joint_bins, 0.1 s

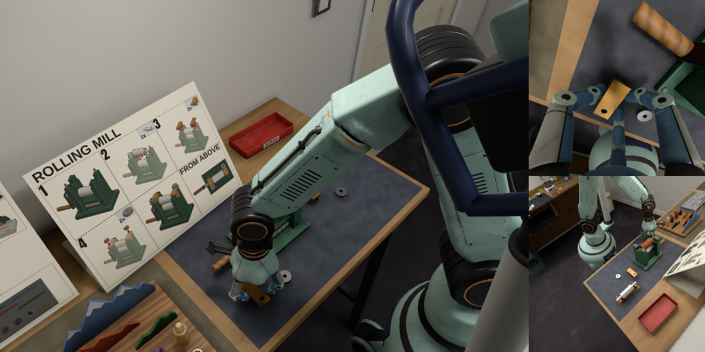R joints -30 12 125 -8 35 136, 310 190 31, 0 0 -100, -17 -99 0, 26, tips 0 -25 147, 12 13 144, -15 13 144. Torso joints 241. Base. Camera 47 519 820, 40 -56 -73, -81 -59 0

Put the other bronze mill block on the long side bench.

128 128 128 128 128 128 22 128 124 130 130 132 130 126 130 130 128 128 128 128
